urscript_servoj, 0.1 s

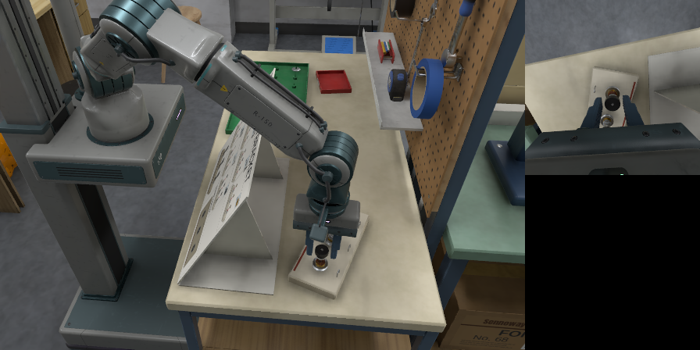R joints 53 52 33 82 -31 55 -96, 563 -329 901, 0 1 -100, -99 11 0, 34. Torso joints 540. Base. Camera 504 -848 1546, -8 74 -66, 100 9 -1
servoj([0.9316, 0.9146, 0.5759, 1.4278, -0.5466, 0.9616, -1.6787])
rq_move(175)
set_torso([0.540])
set_base([0.000, 0.000, 0.0000])

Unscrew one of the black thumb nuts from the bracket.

servoj([0.8586, 0.8840, 0.4549, 1.4240, -0.4320, 0.9388, -1.2435])
set_base([0.000, 0.000, 0.0005])
